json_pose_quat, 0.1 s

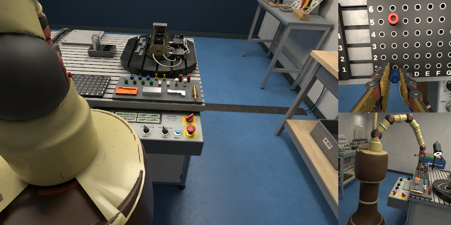R 624 175 966, 0 -1 -100, -23 -97 1, 18. Base. Camera -250 -154 1505, 72 -18 -67, -21 -98 4
{"arm": {"position": [0.624, 0.175, 0.966], "rotation": [0.003, 0.993, -0.114, -0.001], "gripper": 0.018}, "base": [0.000, 0.000, 0.000]}

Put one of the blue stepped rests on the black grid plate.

{"arm": {"position": [0.624, 0.175, 0.950], "rotation": [0.000, 0.993, -0.114, 0.001], "gripper": 0.000}}
